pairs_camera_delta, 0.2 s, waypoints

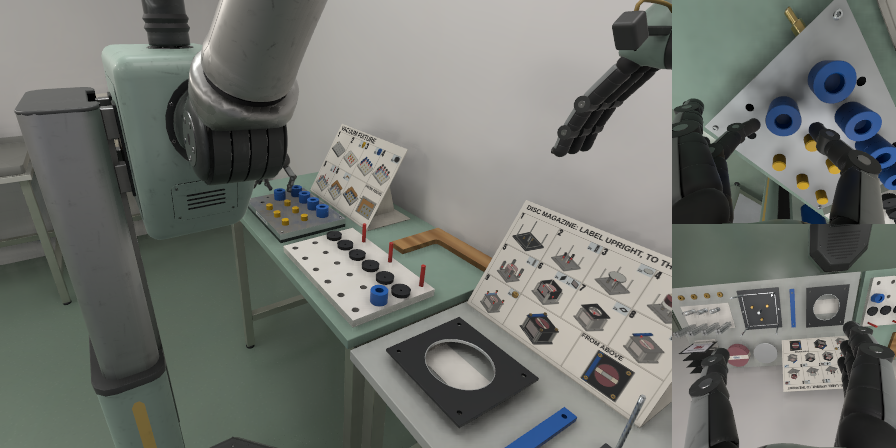R 312 -68 415, -1 90 44, -50 -39 77, 126, tips 0 -75 145, 23 74 147, 0 74 147, -23 74 147. L -213 -137 1535, -1 89 45, 97 12 -23, 56, tips 0 39 144, 23 -91 138, 0 -35 146, -23 -94 137. Base. Camera 622, 1 -89 -45

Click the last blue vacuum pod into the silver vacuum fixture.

R: position x=+0 y=+0 z=+0 rotation rx=+0.1 ry=+0.0 rz=+0.0 | L: position x=+16 y=+0 z=-35 rotation rx=-0.1 ry=+0.0 rz=+0.1 grip=-1 thumb thumb_x=+0 thumb_y=-1 thumb_z=+0 index index_x=+0 index_y=-10 index_z=-8 middle middle_x=+0 middle_y=+0 middle_z=+0 ring ring_x=+0 ring_y=-7 ring_z=-6 | base forward=+0 left=+0 turn_left=+0.0
